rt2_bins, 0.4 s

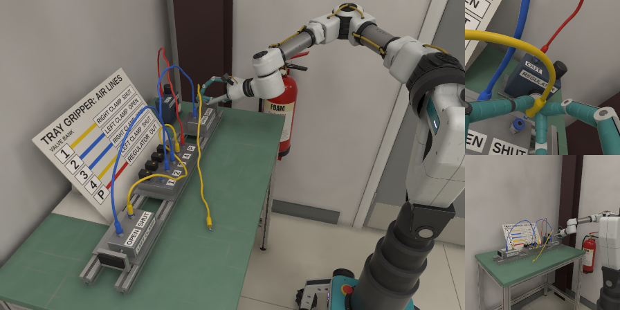R 738 -303 136, 90 -22 -39, -18 -97 14, 5, tips 0 -17 198, 0 2 197, -7 2 199. Camera 330 738 740, 21 -76 -62, -96 -27 1

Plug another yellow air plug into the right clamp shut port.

0 126 128 121 136 138 128 224 128 128 128 128 128 128 128 128 128
